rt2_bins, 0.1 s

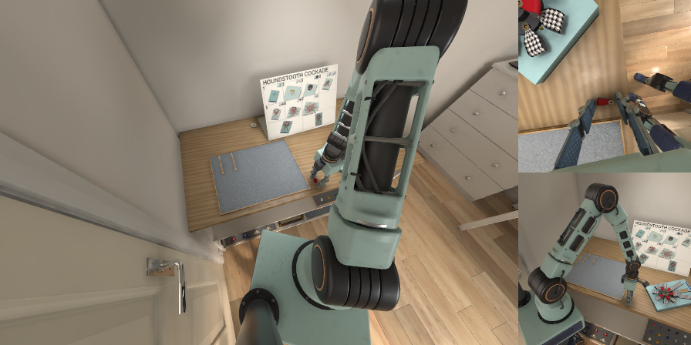R 423 -30 22, 0 -1 -100, -81 -59 0, 47. Base. Camera -14 150 730, 50 11 -86, 22 -98 0

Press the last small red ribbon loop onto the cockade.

0 128 128 128 128 128 128 167 128 128 128
